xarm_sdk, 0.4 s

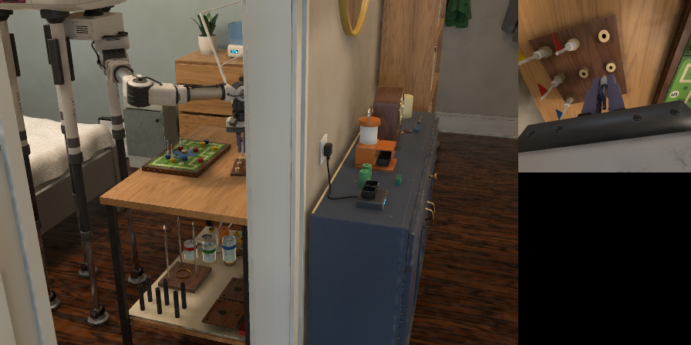R 795 -39 57, 0 0 -100, -97 -23 0, 11. Base. Camera 1566 -1974 820, -32 87 -38, 94 34 -1
arm.set_servo_cartesian([795.0, -39.5, 57.2, -179.8, -0.2, -76.5])
arm.set_gripper_position(84)
base.move(0.0, 0.0, 0.0)

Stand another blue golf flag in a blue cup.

arm.set_servo_cartesian([723.3, -54.7, 57.2, -180.0, 0.0, -76.5])
arm.set_gripper_position(66)
